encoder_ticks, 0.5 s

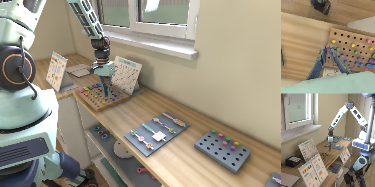R joints -53 37 -6 115 8 29 -4, 328 327 853, 0 0 -100, -70 71 0, 15. Torso joints 380. Base. Camera 204 -481 1281, 33 82 -48, 92 -38 -2
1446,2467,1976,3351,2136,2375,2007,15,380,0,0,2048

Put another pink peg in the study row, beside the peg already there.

1313,2506,2013,3263,2101,2419,2058,9,380,0,0,2048
